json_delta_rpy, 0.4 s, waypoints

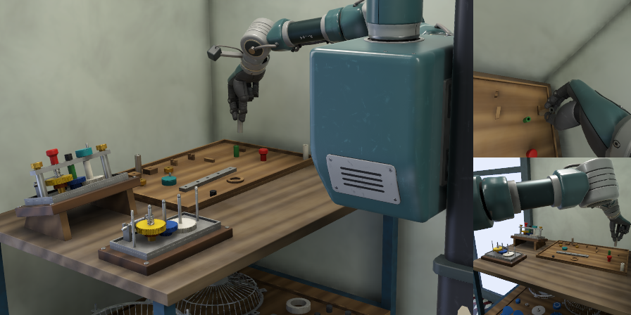R 705 -455 105, 2 -2 -100, 85 -52 3, 5, tips 15 35 124, 24 54 126, 6 55 126, -9 41 59, -21 40 53. Camera -471 956 518, 62 -74 -27, -77 -64 -3

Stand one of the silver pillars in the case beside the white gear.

{"arm": {"position": {"x": -35.8, "y": 61.4, "z": 23.3}, "rotation": {"roll": 0.2, "pitch": 0.8, "yaw": 6.7}, "grip": 0.00, "thumb": {"thumb_x": 0.9, "thumb_y": 7.8, "thumb_z": -2.0}, "index": {"index_x": -1.3, "index_y": -4.0, "index_z": -0.9}, "middle": {"middle_x": -0.2, "middle_y": -3.1, "middle_z": -1.8}, "ring": {"ring_x": -1.0, "ring_y": 0.8, "ring_z": -0.8}, "little": {"little_x": 0.2, "little_y": 0.4, "little_z": -0.4}}}
